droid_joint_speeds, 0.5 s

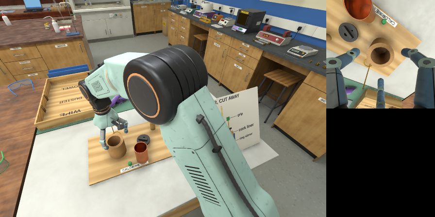R joints -23 33 86 -2 58 -66, 515 219 144, 0 0 -100, 0 100 0, 105, tips 0 -61 146, 52 31 146, -52 31 146. Torso joints 321. Base. Camera 45 177 679, 68 -29 -67, -40 -92 0

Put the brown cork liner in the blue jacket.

[0.01, 0.09, 0.05, 0.00, -0.14, 0.00, 0.26, 0.000, 0.000, 0.000, 0.000, 0.000, 0.000, 0.000, 0.000, 0.000, 0.000, 0.000, 0.000, 0.000]
